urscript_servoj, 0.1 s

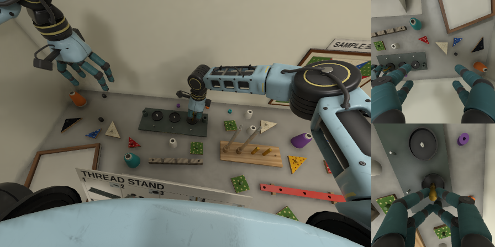R joints 88 7 -115 70 97 -66 77, 504 -8 64, 0 0 -100, 97 -25 0, 7, tips 18 -12 130, 19 11 130, -19 4 131, -19 -5 130. L joints 122 69 -107 108 -76 98 122, 434 318 312, 0 -1 -100, 13 99 -1, 80, tips 18 48 131, 19 -48 131, -19 -49 131, -19 48 131. Torso joints 737. Base. Head 5 59. Camera 122 9 621, 51 4 -86, 9 -100 0
servoj([1.5436, 0.1238, -2.0022, 1.2287, 1.6931, -1.1463, 1.3434]) # right
rq_move(240) # right
set_thumb([0.018, -0.012, 0.130]) # right
set_index([0.019, 0.011, 0.130]) # right
set_middle([-0.019, 0.004, 0.131]) # right
set_ring([-0.019, -0.005, 0.130]) # right
servoj([2.1225, 1.2051, -1.8661, 1.8930, -1.3182, 1.7143, 2.1220]) # left
rq_move(71) # left
set_thumb([0.018, 0.048, 0.131]) # left
set_index([0.019, -0.048, 0.131]) # left
set_middle([-0.019, -0.049, 0.131]) # left
set_ring([-0.019, 0.048, 0.131]) # left
set_torso([0.737])
set_base([0.000, 0.000, 0.0000])
set_head([0.0854, 1.0281])

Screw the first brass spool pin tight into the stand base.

servoj([1.5440, 0.1317, -2.0035, 1.2379, 1.6919, -1.1462, 1.3795]) # right
rq_move(255) # right
set_thumb([0.019, 0.011, 0.118]) # right
set_index([0.020, -0.025, 0.105]) # right
set_middle([-0.019, -0.032, 0.102]) # right
set_ring([-0.019, 0.031, 0.102]) # right
servoj([2.1229, 1.2034, -1.8658, 1.8941, -1.3176, 1.7144, 2.1245]) # left
rq_move(70) # left
set_middle([-0.019, -0.048, 0.131]) # left
set_base([0.000, 0.000, -0.0006])
